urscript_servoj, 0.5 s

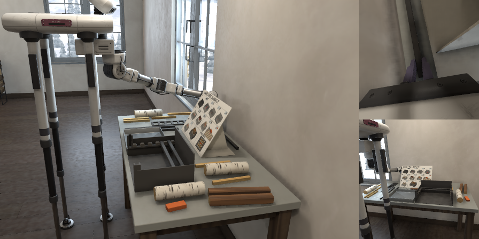R joints -34 67 84 59 78 70 73, 869 -104 779, -1 -59 -81, -100 1 0, 16. Torso joints 675. Base. Camera 182 -1728 1424, 24 92 -32, 97 -25 2
servoj([-0.5855, 1.1633, 1.4681, 1.0364, 1.3693, 1.2132, 1.2701])
rq_move(219)
set_torso([0.675])
set_base([0.000, 0.000, 0.0000])

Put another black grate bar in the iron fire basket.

servoj([-0.7047, 1.1671, 1.4662, 1.0246, 1.3468, 1.2850, 1.3798])
rq_move(239)
set_base([0.000, 0.000, 0.0001])
